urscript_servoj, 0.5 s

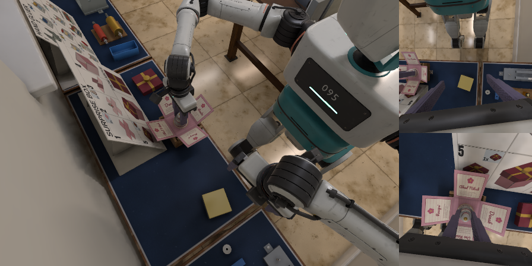R joints 91 57 -90 108 -89 91 -129, 437 -269 92, 0 0 -100, 0 -100 0, 32. L joints 105 28 -85 92 114 -97 77, 428 73 229, -13 -15 -98, -18 98 -12, 128. Torso joints 266. Camera 640 96 806, -28 -35 -89, -84 55 5
servoj([1.5963, 0.9976, -1.5679, 1.8934, -1.5495, 1.5916, -2.2452]) # right
rq_move(191) # right
servoj([1.8360, 0.4911, -1.4758, 1.6015, 1.9947, -1.6922, 1.3525]) # left
rq_move(0) # left
set_torso([0.266])

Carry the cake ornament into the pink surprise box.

servoj([1.5858, 0.9968, -1.5723, 1.8907, -1.5597, 1.5809, -2.2476]) # right
rq_move(255) # right
servoj([1.7019, 0.4821, -1.4582, 1.5482, 2.0603, -1.5409, 1.4941]) # left
